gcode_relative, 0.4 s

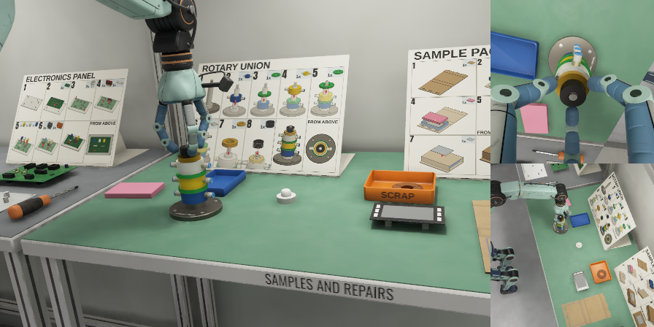R 537 -28 139, 0 0 -100, -95 31 0, 42, tips 0 -29 147, 25 15 147, -25 14 146. Camera -226 -483 352, 88 39 -28, 38 -92 -9

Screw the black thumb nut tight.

G91 G1 X0.0 Y0.0 Z-1.5 A0.0 B0.0 C0.0 S36.2
M100 (thumb) 0.0 5.1 0.0
M100 (index) -4.0 -3.0 0.0
M100 (middle) 4.2 -2.4 0.2
